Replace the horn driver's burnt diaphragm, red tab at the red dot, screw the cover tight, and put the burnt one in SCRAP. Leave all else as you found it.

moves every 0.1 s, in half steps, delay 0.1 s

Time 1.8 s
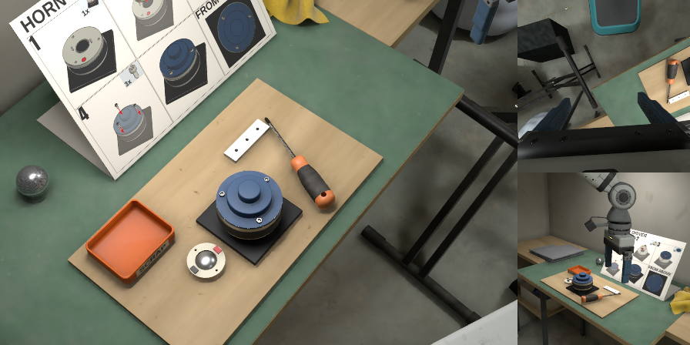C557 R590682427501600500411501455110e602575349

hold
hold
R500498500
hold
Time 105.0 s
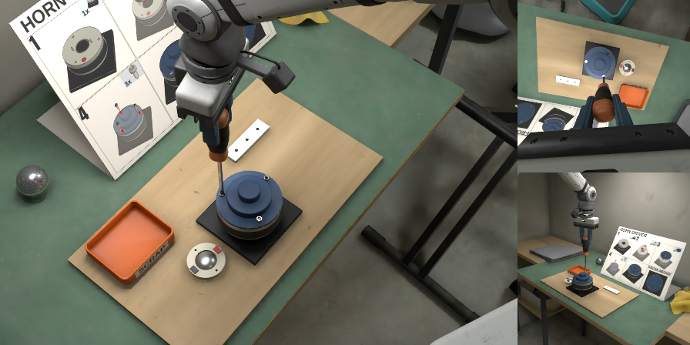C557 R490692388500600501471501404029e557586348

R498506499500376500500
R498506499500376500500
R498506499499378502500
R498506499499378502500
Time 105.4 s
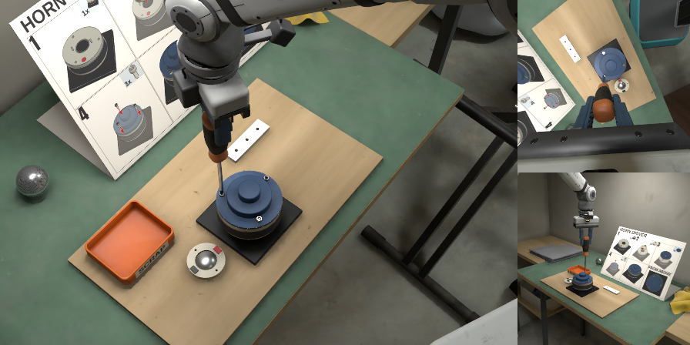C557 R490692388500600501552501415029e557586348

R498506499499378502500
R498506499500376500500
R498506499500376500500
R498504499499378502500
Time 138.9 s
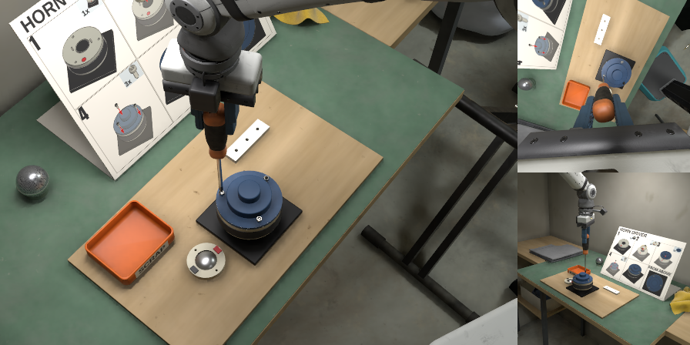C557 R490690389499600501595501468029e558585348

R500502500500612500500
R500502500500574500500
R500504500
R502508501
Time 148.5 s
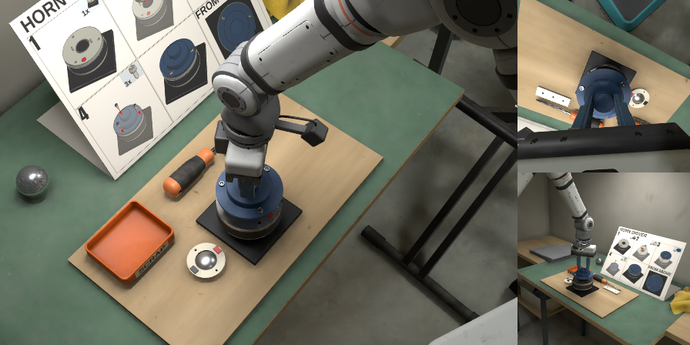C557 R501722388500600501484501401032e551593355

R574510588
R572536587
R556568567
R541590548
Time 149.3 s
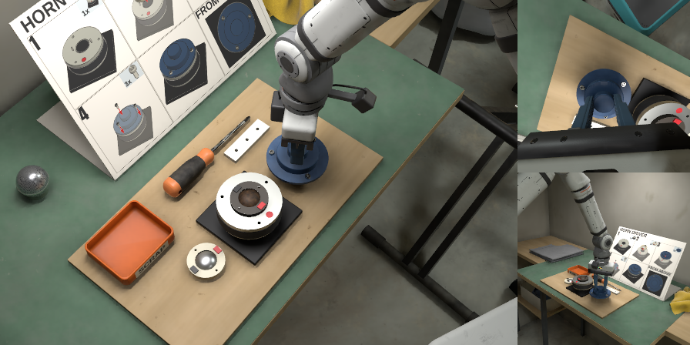C557 R520738410500600500484500401032e554602374

R500520504
R499514502
R500512500
R501512498
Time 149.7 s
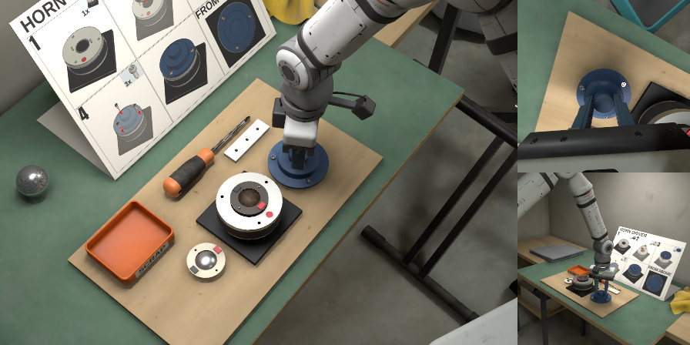C557 R520742411500600500484500401032e553605376

hold
R500502500500500500514
hold
hold
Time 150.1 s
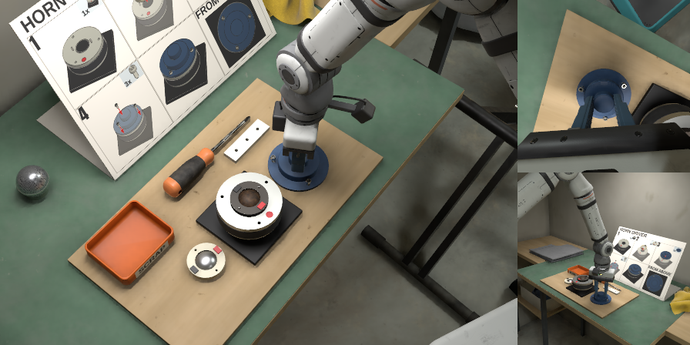C557 R520744411500600501484501401034e552606377

hold
hold
hold
R499472497500498500523
R496444495500494500500
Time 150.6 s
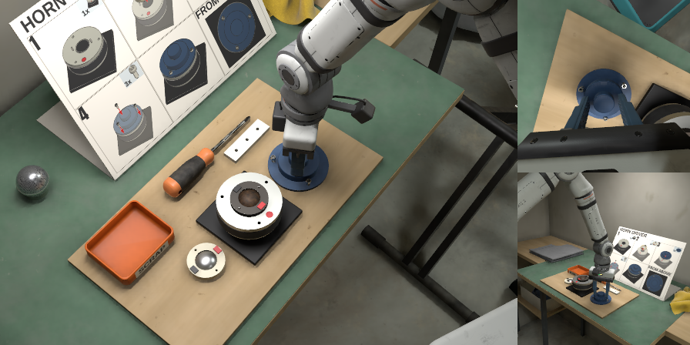C557 R520744411500600501484501401046e552607377

R488418482500480500500
R475418465500460500500
R454440442500430500500
R440470420500408500500
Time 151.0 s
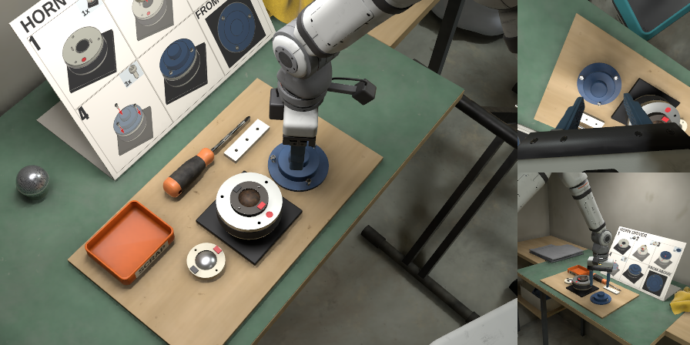C557 R518731408500600501498501400069e556598370

R432494413500400500500
R433500419500404500500
R449504436500422500500
R463506454500444500500
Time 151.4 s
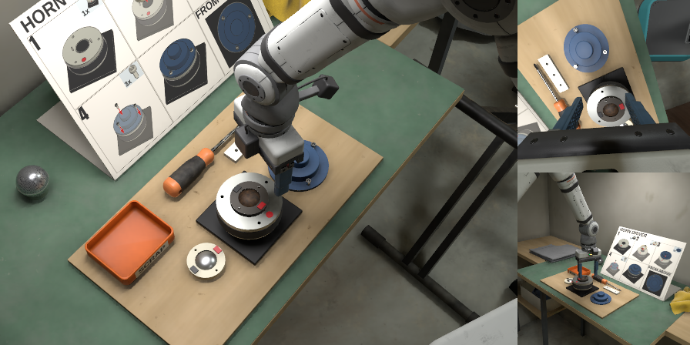C557 R506727392500600501559501419069e550595359

R482504476500470500500
hold
R501500498
hold
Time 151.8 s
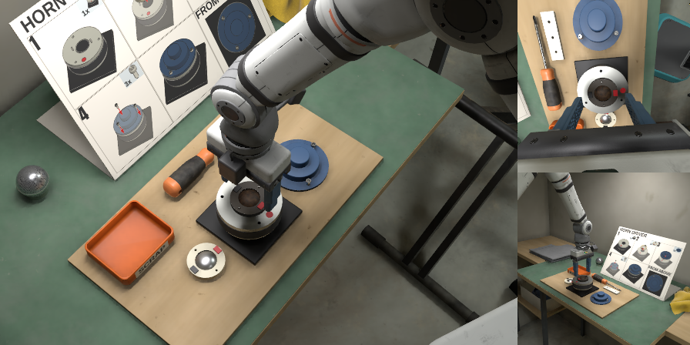C557 R501728386500600501578501438069e547596356

hold
R501516503
R501532506
R501538506
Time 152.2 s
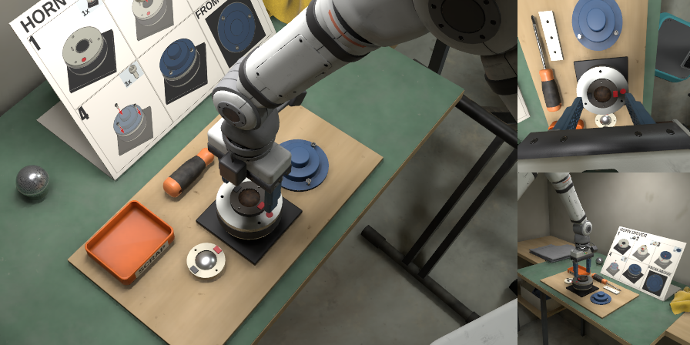C557 R501730387500600501578501437069e547596356

R500528504
R500514500
R500504500
hold
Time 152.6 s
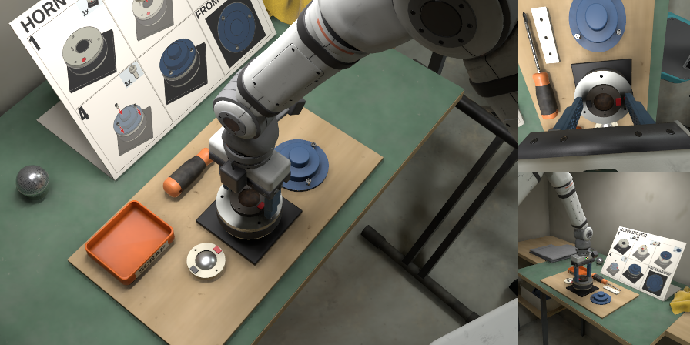C557 R501735387500600501578501437069e544600359

R500500500500500500483
hold
hold
hold
hold
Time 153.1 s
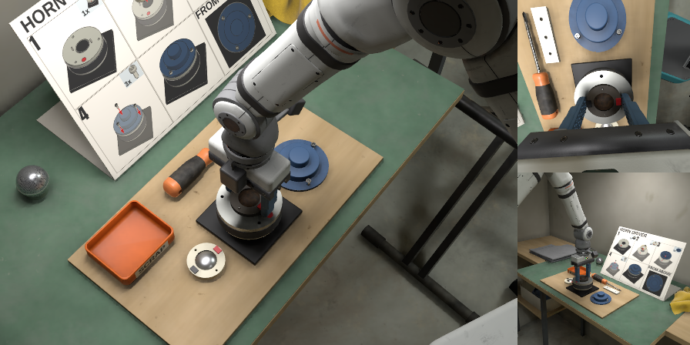C557 R501735387500600501578501437057e544600359

R500498500500500500492
hold
hold
R501500498500500500504
hold
hold
hold
R502500501
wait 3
R500492500
R500482500
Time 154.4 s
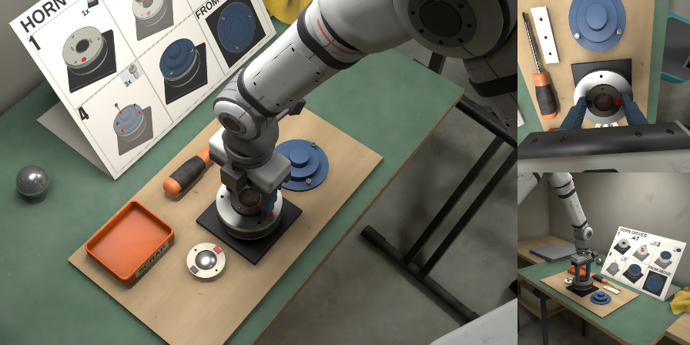C557 R501735387500600501578501437057e544600359

R500472500
R494470498500506500500
R465478492500532500500
R433488483500564500500
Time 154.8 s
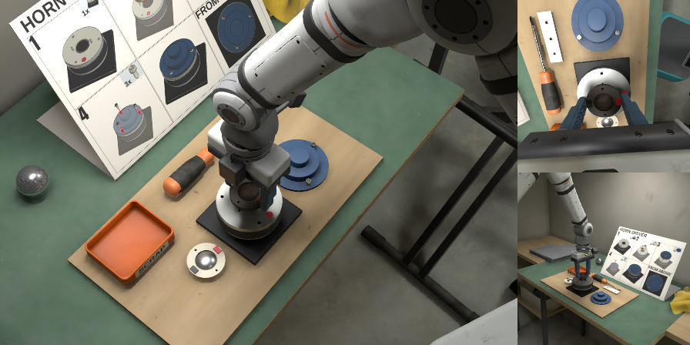C557 R500730387500600501576501435057e546598357

R401496472500592500500
R385498468499610502500
R377498466499618502500
R377500466499618502500
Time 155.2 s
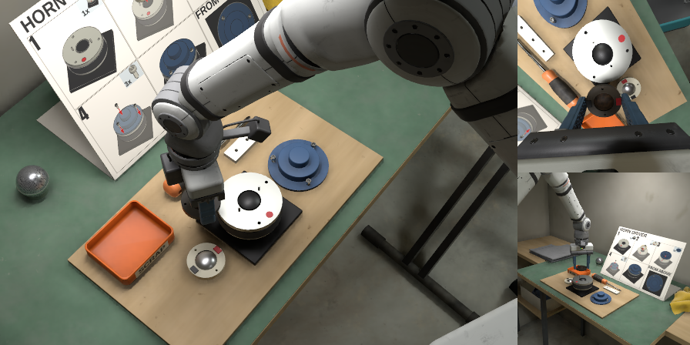C557 R480728381500600501520501402057e538603354

R386512467500612500500
R401526472500602500500
R430544479501574503500
R458550487501544503500
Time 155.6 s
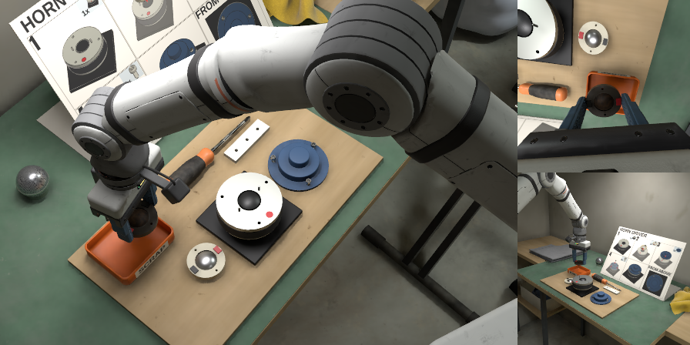C557 R457732375501600500449501414057e527615350

R484534495
hold
R500500500
hold
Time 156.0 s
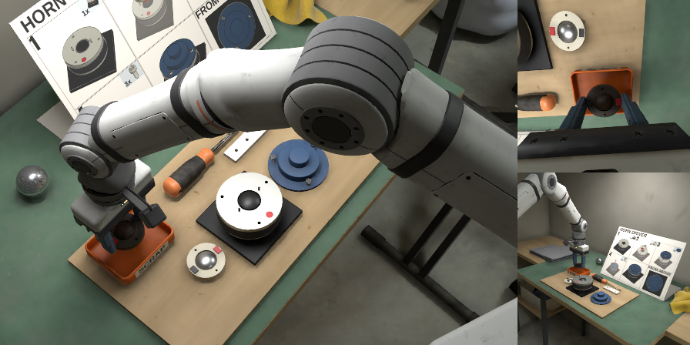C557 R454738374500600501439501421057e522622349

hold
R500500500500502500500
R503502499
R504518500500504500500
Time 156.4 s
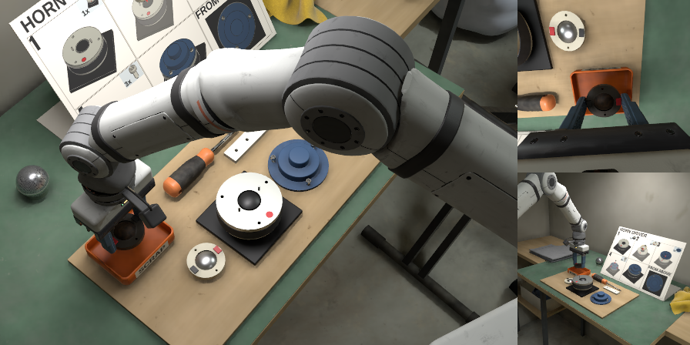C557 R454738374500600501439501421057e522622349

R507534500500504500500
R506540499
R504532498
R501522498
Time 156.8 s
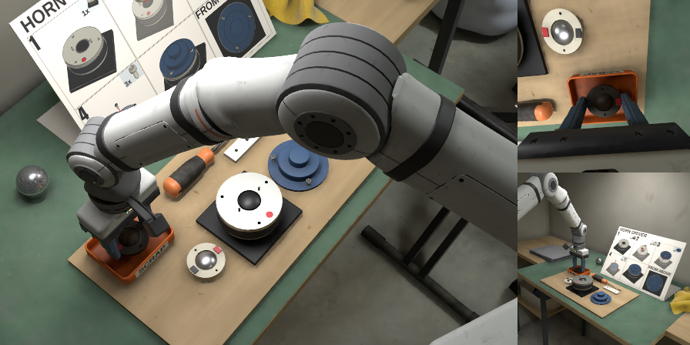C557 R455744374500600501437501422057e521625350

R500514500
R500508500
R500504500500500500514
R500500500500500500509
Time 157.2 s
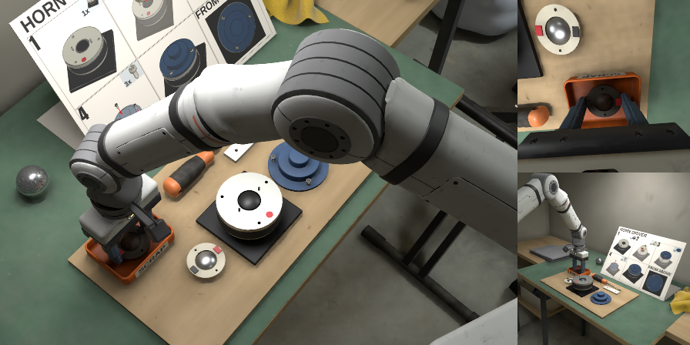C557 R455747374500600501437501422057e520627350

hold
hold
hold
hold
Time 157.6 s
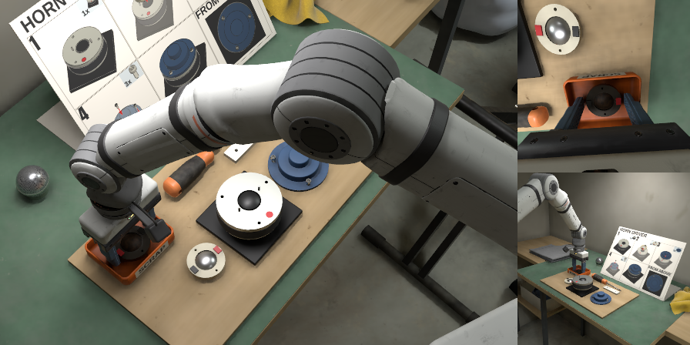C557 R455747374500600501437501422066e520627350

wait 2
R507474497500508500504
R517450492500520500500
R552452486500556500500
R588478478500592500500
R608498477500614500500
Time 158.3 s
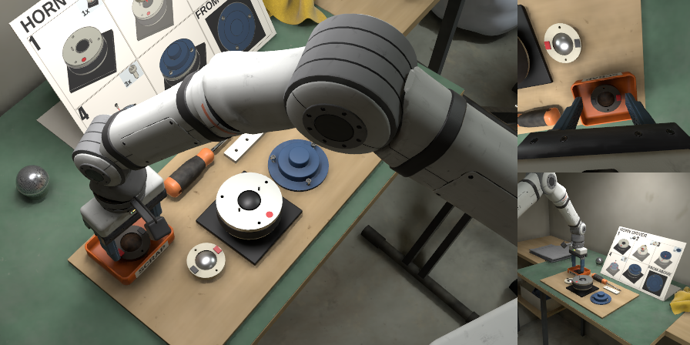C557 R459740372500600501425501434070e524619349

R606500476500612500500
R587502480498594499500
R562504485498570499500
R533506493500538500500
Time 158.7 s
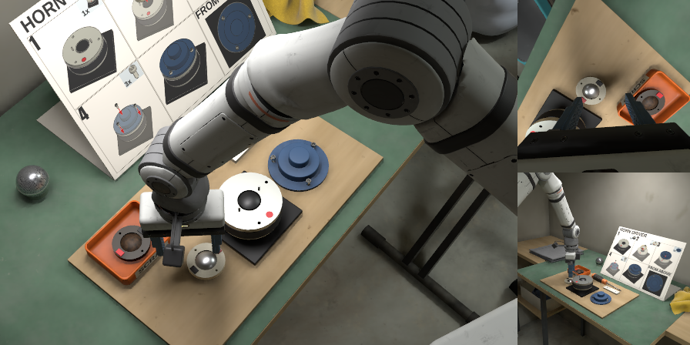C557 R478740368500600500400500501070e531608348

R511502498500514500500
hold
hold
hold
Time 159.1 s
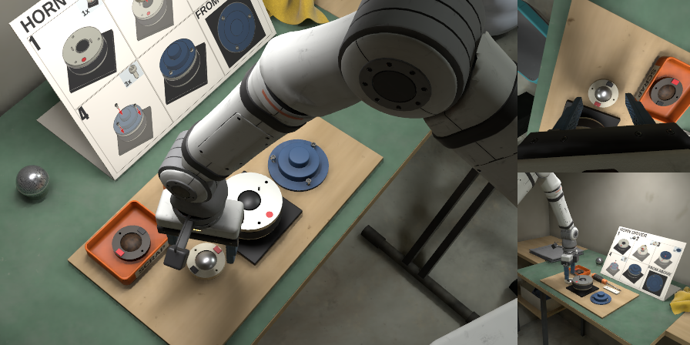C557 R482740368500600500402500519070e533606348

R503518499
R504536498
R503542499
R500532500
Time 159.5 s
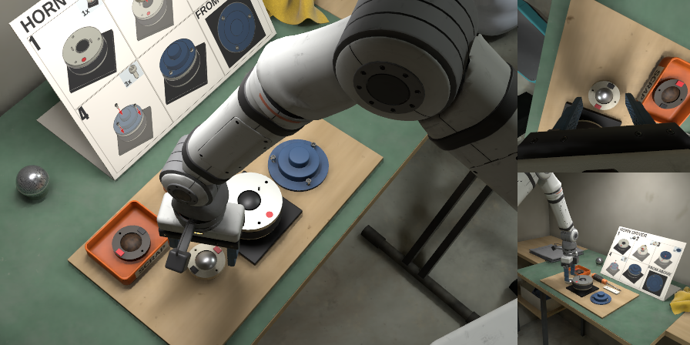C557 R483744368500600500402500519070e531608349

R500516500
hold
hold
R500500500500500500482
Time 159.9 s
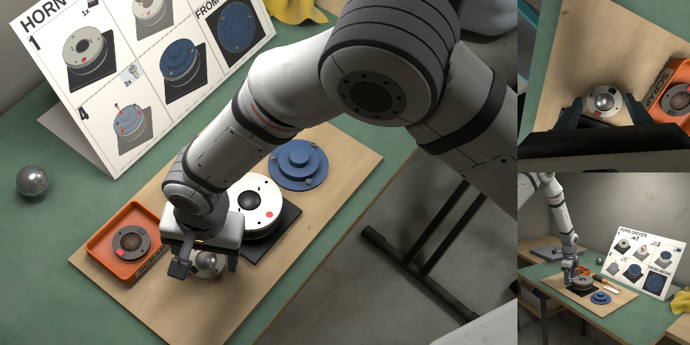C557 R483748368500600500402500518070e529611350

hold
hold
hold
hold
hold
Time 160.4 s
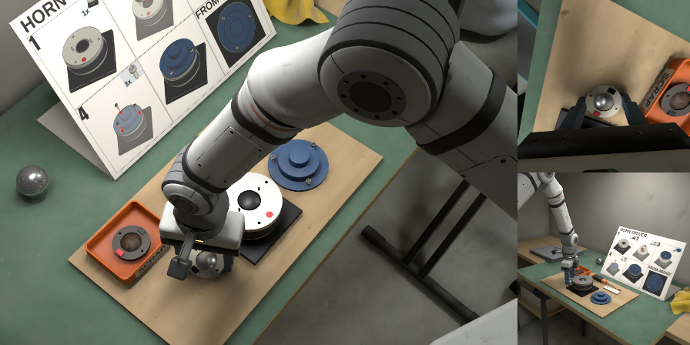C557 R483748368500600500402501518057e529611350

hold
R500498500500500500492
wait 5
R502476501500502500500
R504448505500510500500
R510418514500530500500
R520406525500552500500
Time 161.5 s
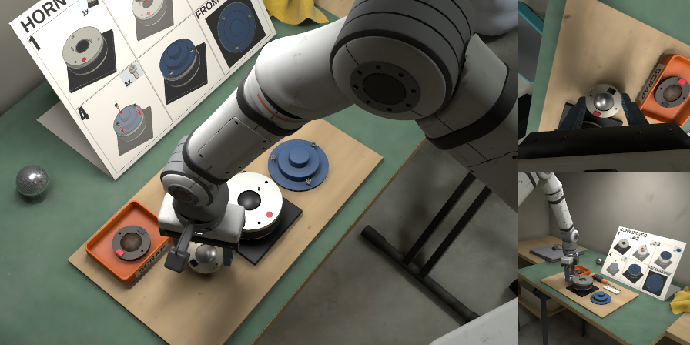C557 R483741368500600500403500523057e532608349

R528416537500576500500
R537438546501594498500
R541468548499604497500
R540488549500606500500
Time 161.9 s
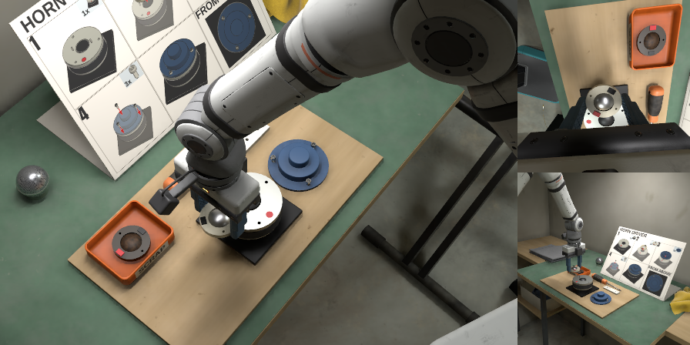C557 R489726376500600500429500571057e542597349

R541500548500602500500
R538504544500594500500
R529518536500574500500
R520530525500552500500
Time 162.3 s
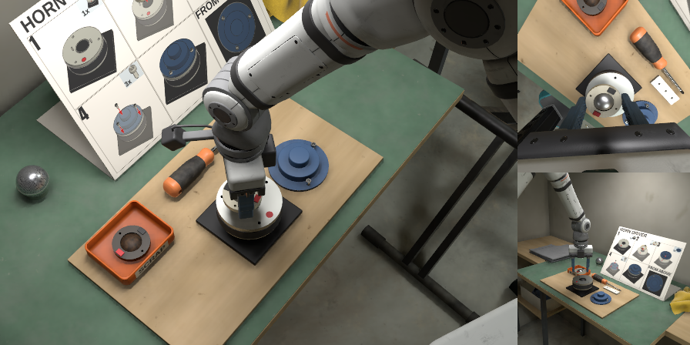C557 R497726386500600499490501599057e547595354

R510526514501528498500
hold
hold
hold
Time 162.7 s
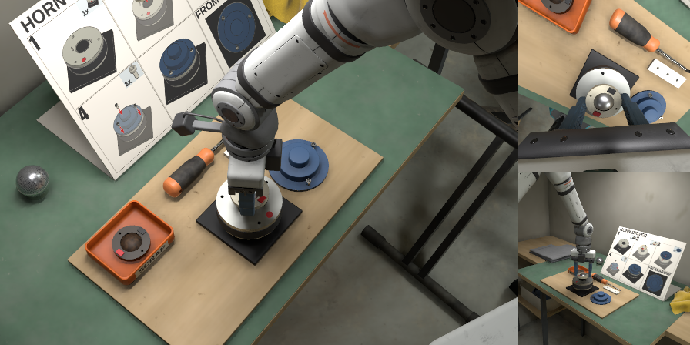C557 R499730389500600499507501600057e546598358

hold
R498506499500498500500
R498510499
R498510499500498500500
hold
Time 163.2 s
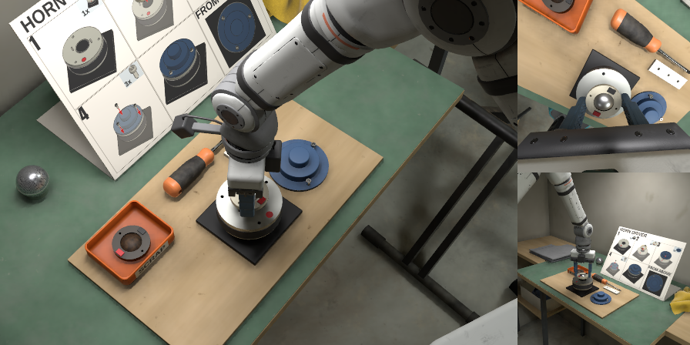C557 R499731389500600500506500600057e545598358

hold
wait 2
R503504499
R503506499
R501508498
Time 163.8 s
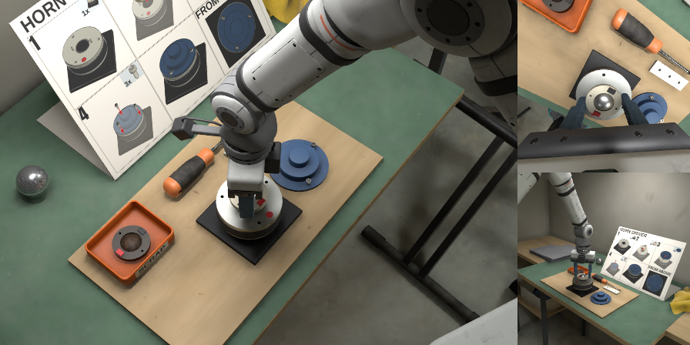C557 R499732388500600500506500600057e545599358

R499506497
R499508497
R501508498
R501508498
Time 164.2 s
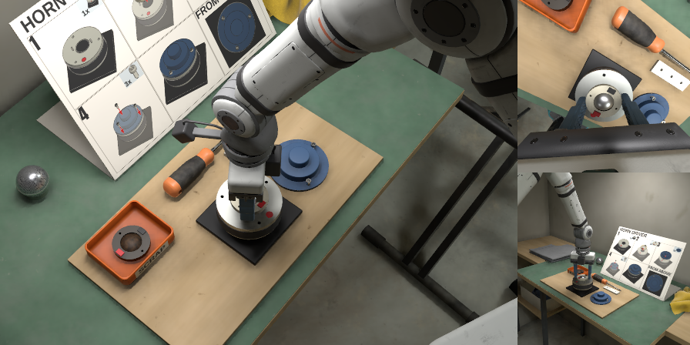C557 R499734388500600500506500600057e544600358

hold
R501502498
R501502498
hold
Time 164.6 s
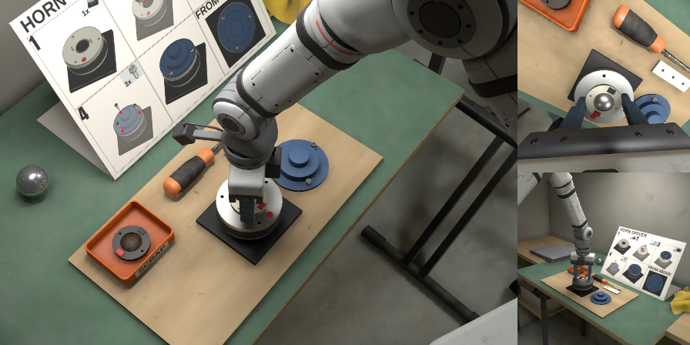C557 R499735388500600500506500600057e544600359

hold
hold
R501500498500500500514
R501500498500500500511
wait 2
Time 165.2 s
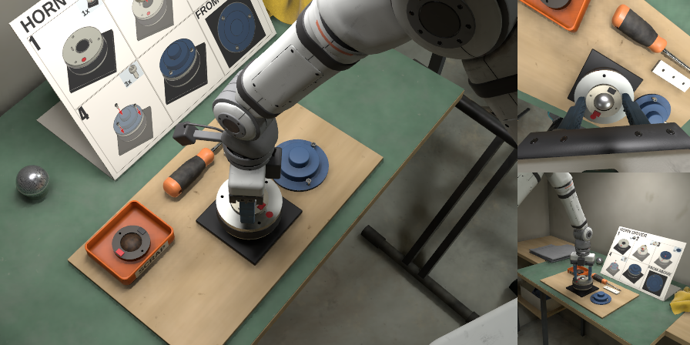C557 R499735388500600500506500600064e544600359

hold
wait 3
R501478503500490500478
R505462508500476500500
R515464517500442500500
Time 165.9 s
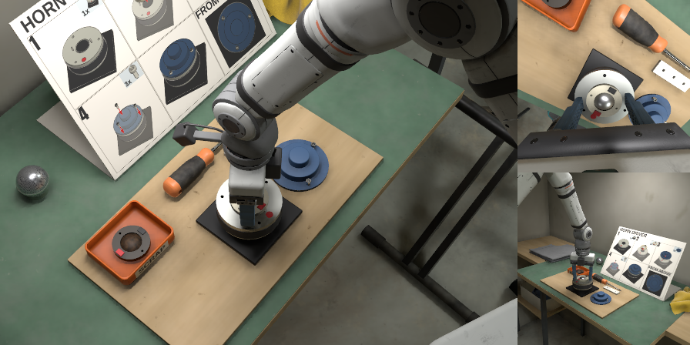C557 R499734388500600500504500600068e544600358

R524486525500410500500
R526498533498390499500
R526500533498386499500
R526500533500384500500
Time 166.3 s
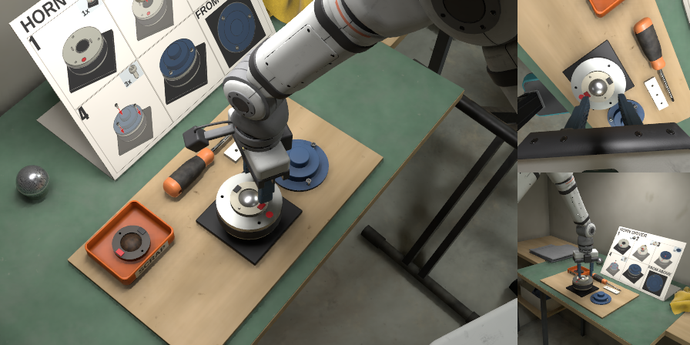C557 R503730393500600499452501588046e548597360

R527500532500384500500
R527500532500384500500
R524500532500384500500
R526500533500384500500
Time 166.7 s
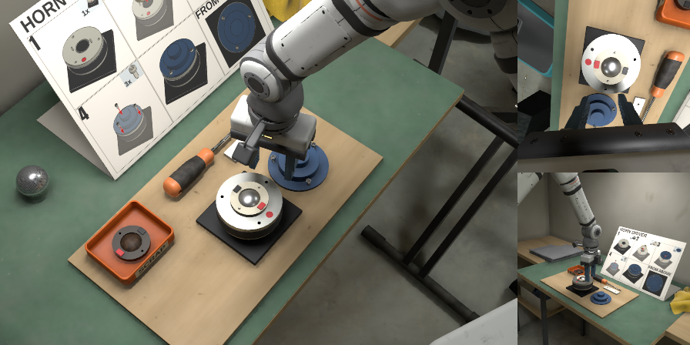C557 R508730398501600499404501527046e551597364

R526498533500384500500
R527498532500384500500
R526500533500384500500
R524510532500388500500
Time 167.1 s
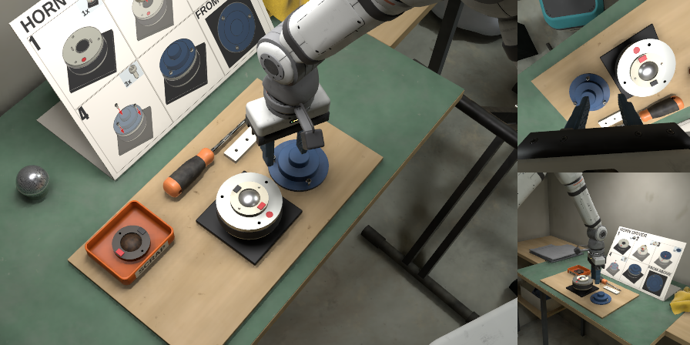C557 R513729404500600500414500450046e554597367

R524520530502394501500
R521534523502412501500
R516540515501434498500
R508530510501462498500
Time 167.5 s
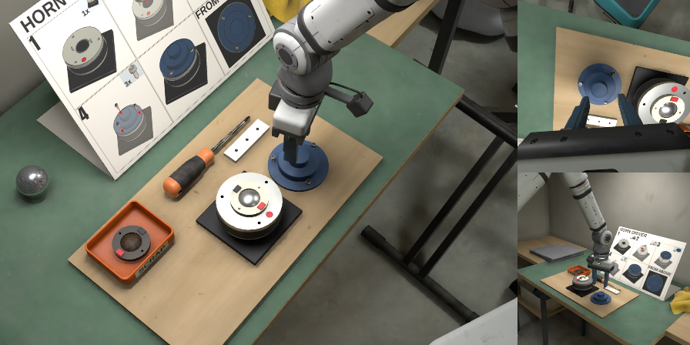C557 R519733410500600500468500405046e556599372

hold
hold
hold
R500500500
